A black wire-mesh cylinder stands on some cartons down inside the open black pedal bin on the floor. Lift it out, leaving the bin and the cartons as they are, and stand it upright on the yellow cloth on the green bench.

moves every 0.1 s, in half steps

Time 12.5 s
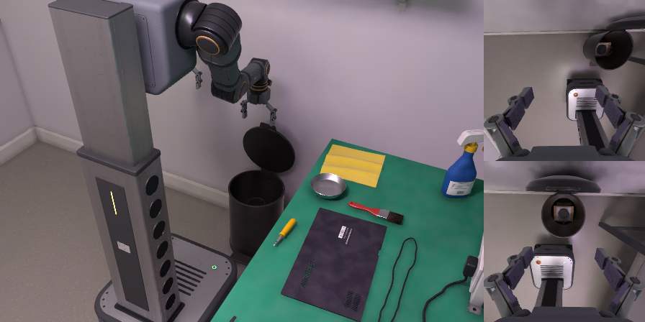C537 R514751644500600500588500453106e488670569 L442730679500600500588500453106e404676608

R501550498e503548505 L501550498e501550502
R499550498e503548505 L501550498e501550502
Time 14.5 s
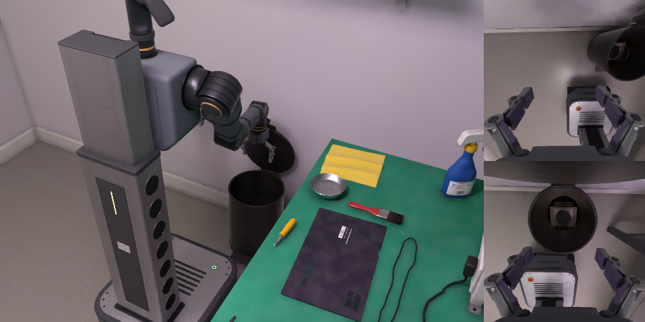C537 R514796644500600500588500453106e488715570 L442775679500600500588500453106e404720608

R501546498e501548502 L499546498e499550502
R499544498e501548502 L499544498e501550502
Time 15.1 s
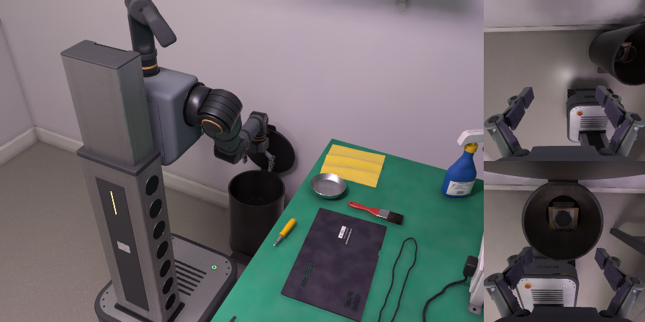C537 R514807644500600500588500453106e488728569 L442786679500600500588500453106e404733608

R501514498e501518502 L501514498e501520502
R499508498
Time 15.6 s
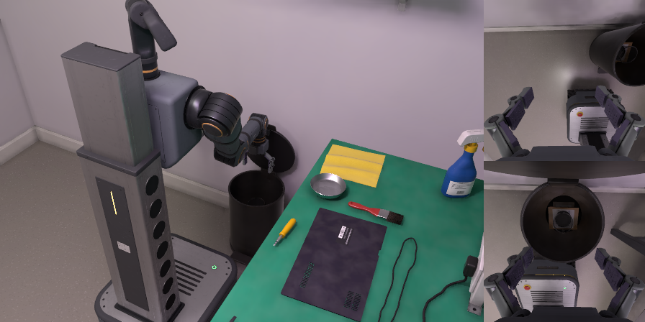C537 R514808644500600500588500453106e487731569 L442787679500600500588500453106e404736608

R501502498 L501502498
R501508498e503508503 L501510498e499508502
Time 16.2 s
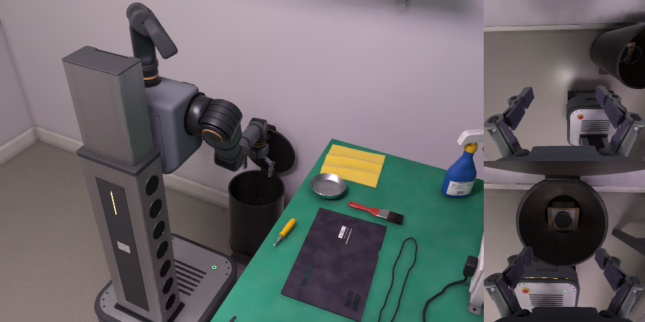C537 R514815644500600500588500453106e488736569 L442794679500600500588500453106e404741608

R499562498e507546506 L501560498e501550502
R500556500e505546505 L501556498e501550502
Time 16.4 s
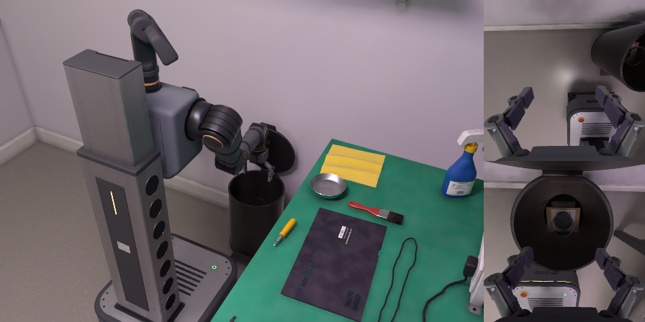C537 R514821643500600500588500453106e488740569 L442800679500600500588500453106e404746608

R500550500e503548503 L501552498e501550502
R500548500e503550503 L501550498e501550502
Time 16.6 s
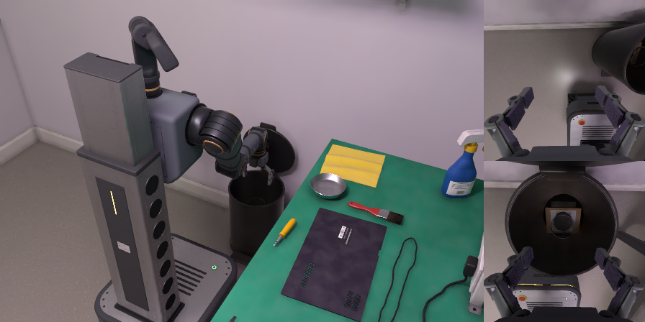C537 R514825644500600500588500453106e488744570 L442805679500600500588500453106e404750608

R501546498e501550502 L501548498e501550502
R501548498e501548502 L500548500e499550502
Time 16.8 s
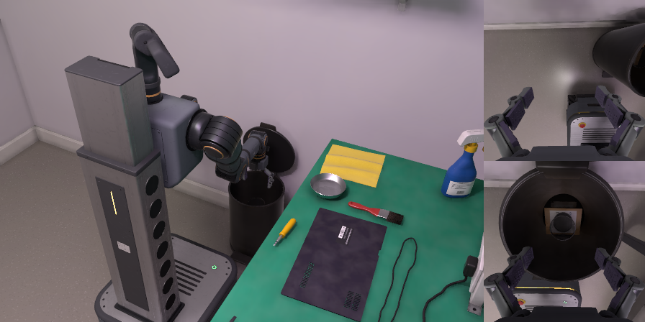C537 R514830644500600500588500453106e488749570 L442809679500600500588500453106e404754608

R501546498e501548502 L498546499e499550502
R501548498e501548502 L498548499e499550502
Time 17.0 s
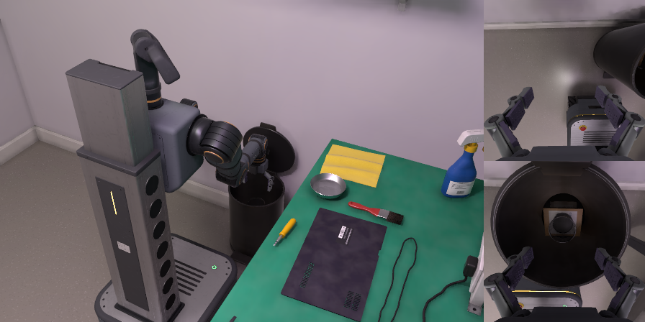C537 R514834644500600500588500453106e488753570 L442814679500600500588500453106e404759608

R500550500e501548502 L499548498e499550502
R498550499e501548502 L501548498e501550502
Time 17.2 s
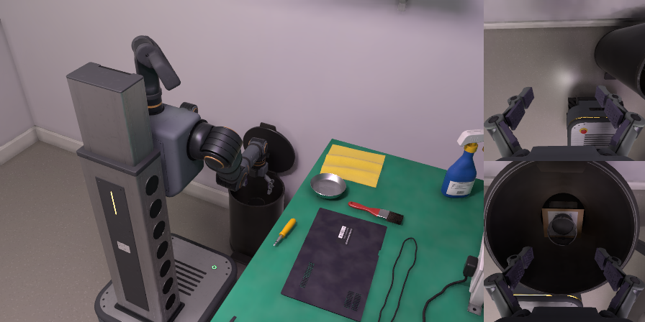C537 R514839644500600500588500453106e488758570 L442818679500600500588500453106e404763608

R498548499e501548502 L501548498e501550502
R501546498e501550502 L500546500e501550502
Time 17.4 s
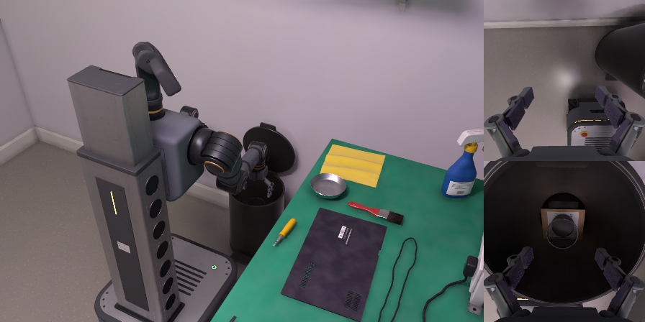C537 R514843644500600500588500453106e488762570 L442822679500600500588500453106e404768608

R501548498e501550502 L500550500e501550502
R501550498e501550502 L500550500e501550502
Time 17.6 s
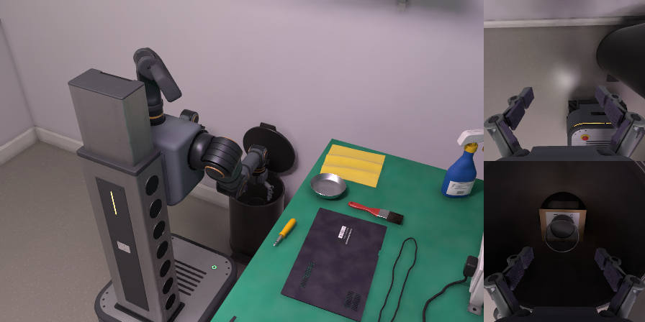C537 R514847644500600500588500453106e488767570 L442827679500600500588500453106e404772608

R498550499e501550502 L501548498e501550502
R500544500e499550502 L501544498e500550500
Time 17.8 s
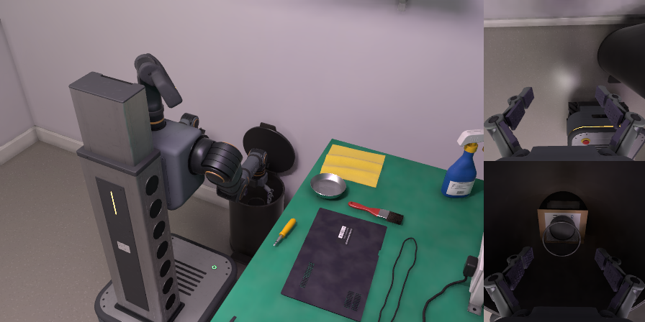C537 R514852644500600500588500453106e488771570 L442831679500600500588500453106e404777608

R500536500e498552499 L501536498e499550502
R501524498e498540499 L498526499e499538502
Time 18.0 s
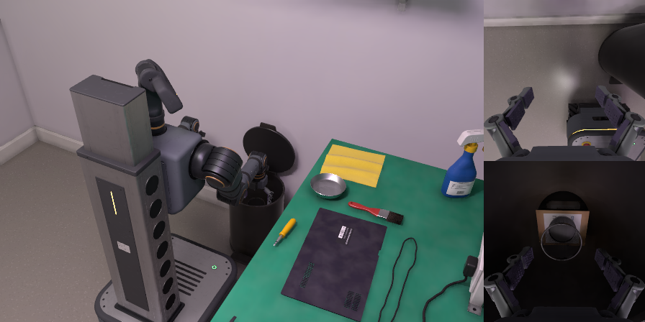C537 R514855644500600500588500453106e488776569 L442835679500600500588500453106e404781608

hold
L500502500
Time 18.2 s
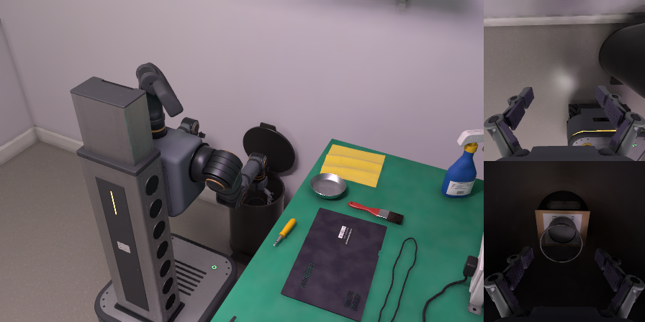C537 R514856644500600500588500453106e487779569 L442836679500600500588500453106e404784608

hold
hold
hold
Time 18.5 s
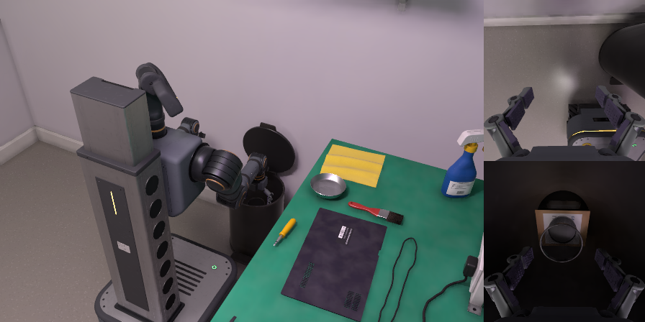C537 R514856644500600500588500453106e487779569 L442836679500600500588500453106e404784608

R500502500
R497514505
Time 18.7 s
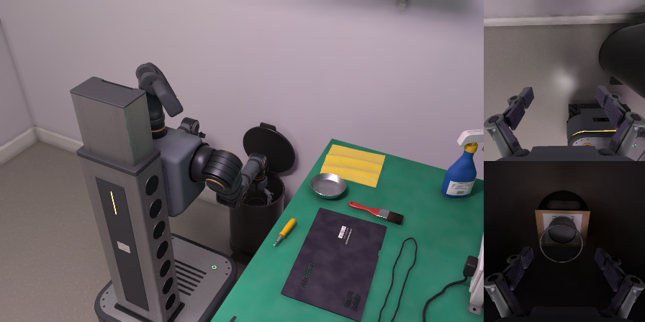C537 R514856644500600500588500453106e488779569 L442836679500600500588500453106e404784608

R494530509
R494546509
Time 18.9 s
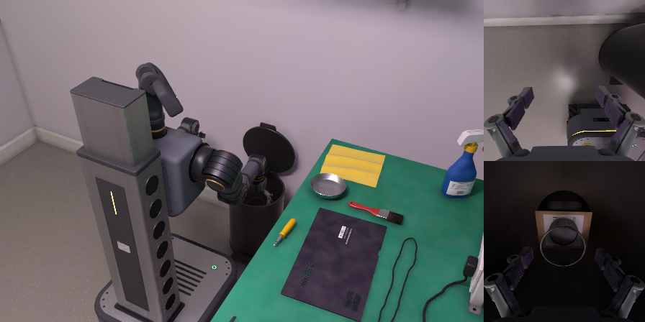C537 R513860645500600500588500453106e488777571 L442836679500600500588500453106e404784608

R497554505
R500546500
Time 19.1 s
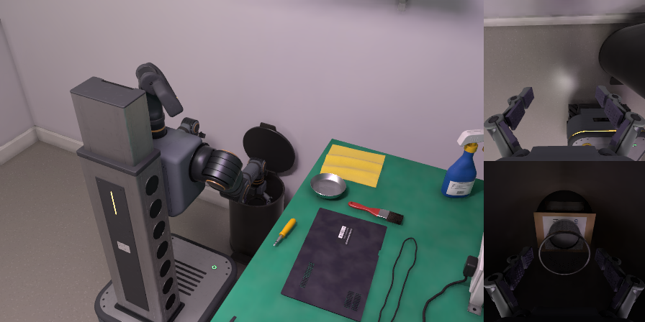C537 R513865645500600500588500453106e490775574 L442836679500600500588500453106e404784608

R501532498502500501468
R501516498
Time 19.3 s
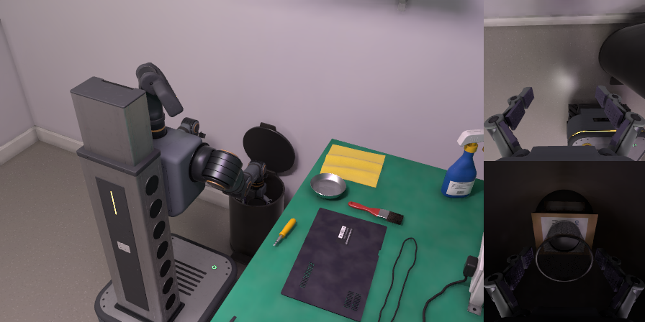C537 R513867645500600500588500453105e492773575 L442836679500600500588500453106e404784608

hold
hold
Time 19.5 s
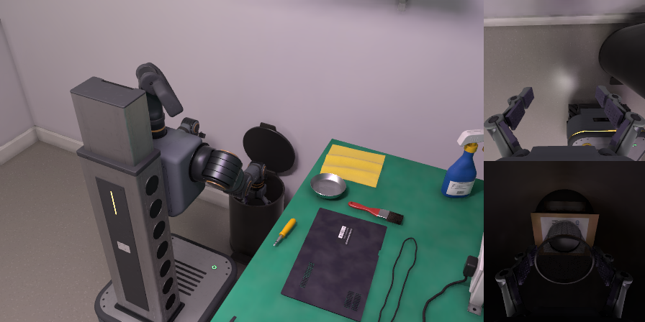C537 R513868645500600500588500453087e493773576 L442836679500600500588500453106e404784608

hold
hold
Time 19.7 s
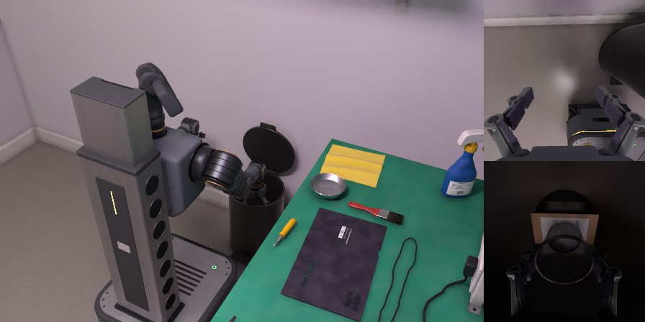C537 R513868645500600500588500453079e493773576 L442836679500600500588500453106e404784608

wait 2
R500498500500500500494
hold
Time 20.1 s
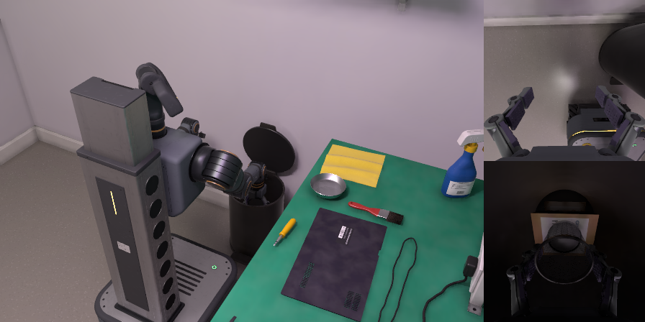C537 R513868645500600500588500453079e493773576 L442836679500600500588500453106e404784608

R500492500e503490505 L500492500
R501484498e501484502 L500484500e499486502
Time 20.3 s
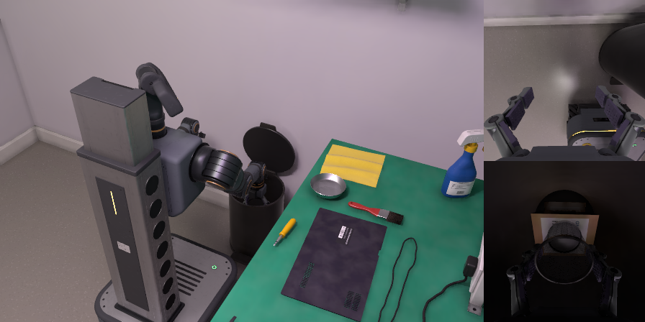C537 R513868645500600500588500453079e493772576 L442836679500600500588500453106e404784608

R499472498e499472502 L501472498e499474502
R499460498e501460502 L499460498e500462500
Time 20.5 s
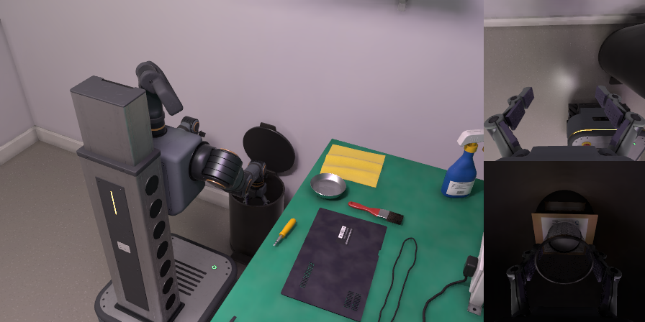C537 R513866645500600500588500453079e493770576 L442834679500600500588500453106e404782608

R499448498e498454499 L499450498e500452500
R501438498e495454495 L500440500e501448502
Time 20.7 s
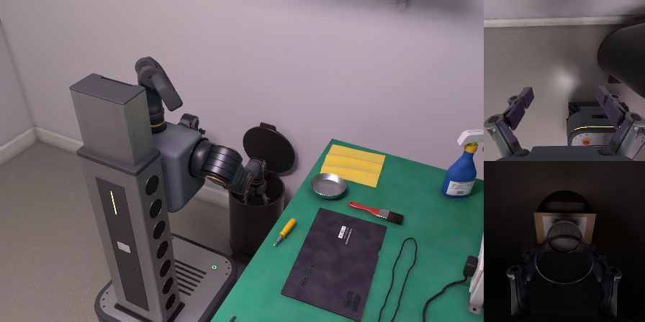C537 R513862645500600500588500453079e493767576 L442830679500600500588500453106e404778608

R501434498e493456494 L500438500e501448502
R499440498e497452497 L500440500e501448502
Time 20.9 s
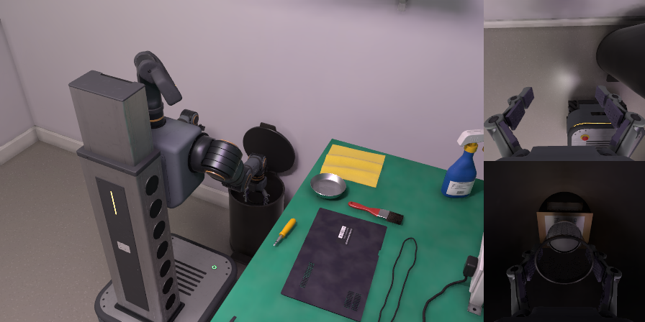C537 R513857645500600500588500453079e492763575 L442824679500600500588500453106e404774608

R499442498e498450499 L499444498e501448502
R501446498e501446504 L501448498e501448502
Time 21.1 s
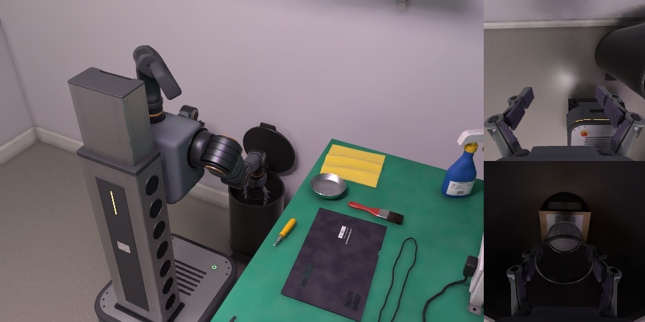C537 R513852645500600500588500453079e492759575 L442819679500600500588500453106e404769608

R501446498e501446502 L501448498e501448502
R501446498e501446502 L501446498e501448502
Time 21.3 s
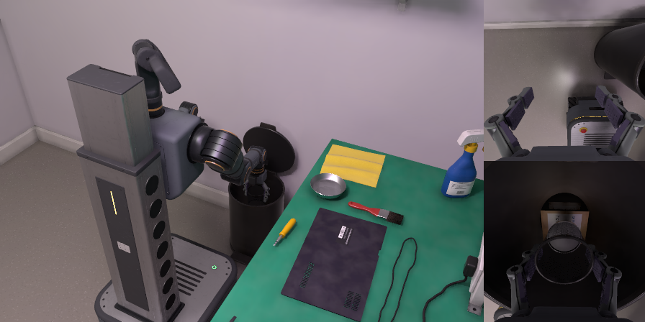C537 R513847645500600500588500453079e492755575 L442815679500600500588500453106e404765608

R501446498e501446502 L500448500e499448502
R499444498e501446502 L498446499e499448502
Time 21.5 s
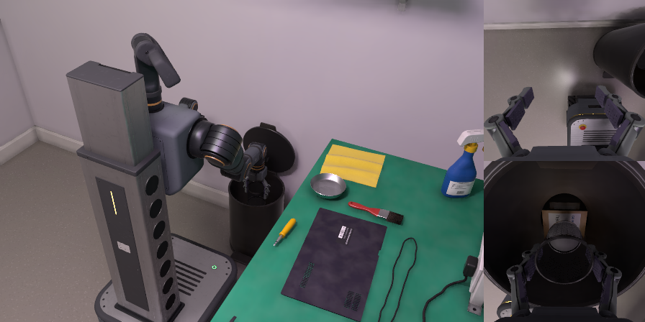C537 R513843645500600500588500453079e492750575 L442810679500600500588500453106e404760608

R499448498e503444505 L498448499e499446502
R499446498e501444504 L501446498e501448502
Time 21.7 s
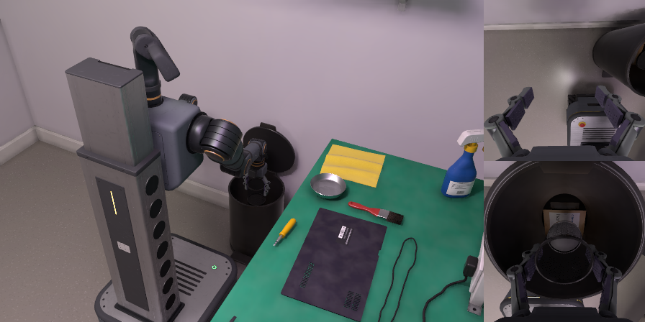C537 R513838645500600500588500453079e492746575 L442806679500600500588500453106e404756608

R501448498e503444505 L501448498e502448501
R501444498e501446502 L501448498e501448502
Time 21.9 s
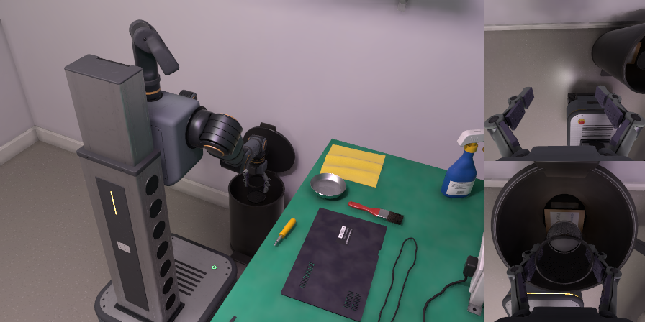C537 R513834645500600500588500453079e492741575 L442801679500600500588500453106e404751608

R501444498e501444504 L501446498e501448502
R501444498e501444504 L499446498e501446502
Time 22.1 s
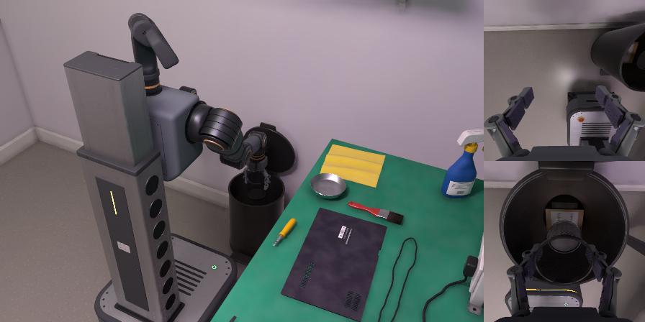C537 R513829645500600500588500453079e492737575 L442797679500600500588500453106e404747608

R499446498e503442505 L499448498e501446502
R499446498e503442505 L498446499e501446502
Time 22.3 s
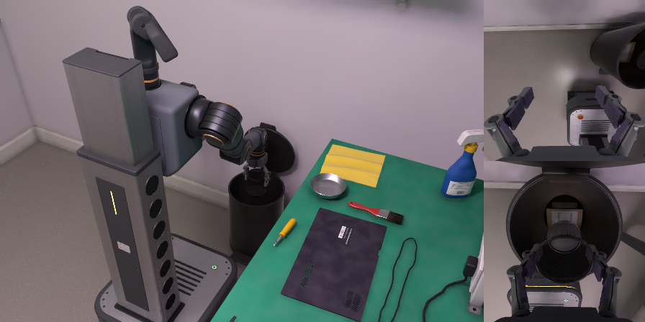C537 R513825645500600500588500453079e492732575 L442792679500600500588500453106e404742608

R498442499e501444502 L500444500e501446502
R500444500e501444504 L500444500e501446502
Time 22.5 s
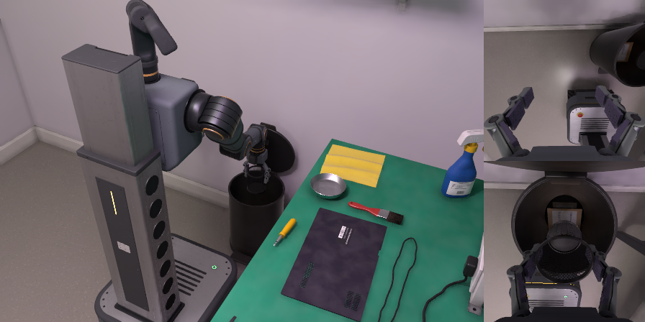C537 R513820645500600500588500453079e492727575 L442788679500600500588500453106e404737608

R501444498e501446504 L501446498e501448502
R501448498e503444505 L501448498e501448502
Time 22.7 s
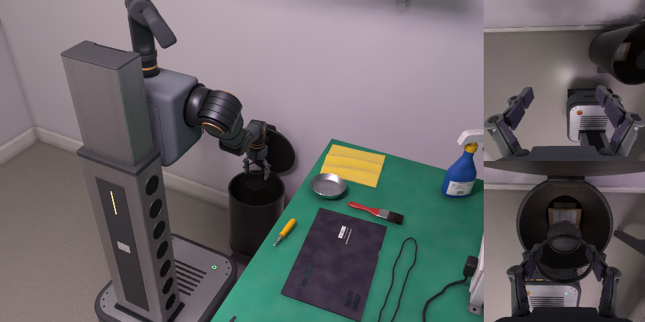C537 R513816645500600500588500453079e492723575 L442783679500600500588500453106e404733608

R501452498e504442507 L501454498e501448502
R499460498e511436515 L501462498e501450502
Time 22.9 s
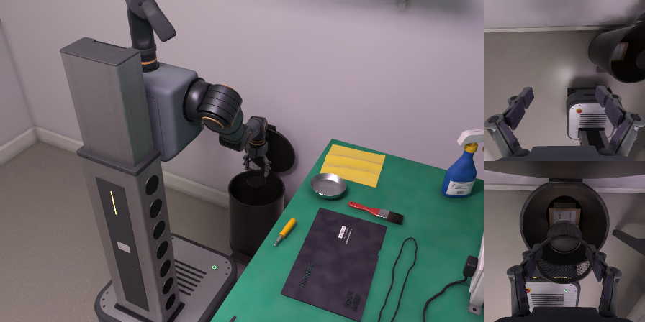C537 R513811645500600500588500453079e492718575 L442779679500600500588500453106e404729608

R499472498e509450513 L501474498e499462502
hold
